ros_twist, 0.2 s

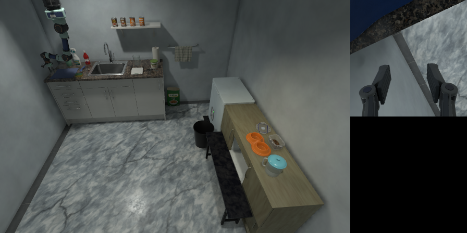R 175 331 254, 0 0 -100, -64 -77 0, 50. Base. Camera -2630 -395 1395, 72 -27 -64, -36 -93 -1

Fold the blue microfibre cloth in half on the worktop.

twist: {linear: {x: 0.000, y: 0.000, z: 0.000}, angular: {x: 0.00, y: 0.00, z: 0.00}}
gripper: {position: 0.050}
cmd_vel: {linear: {x: 0.259, y: -0.074}, angular: {z: 0.58}}
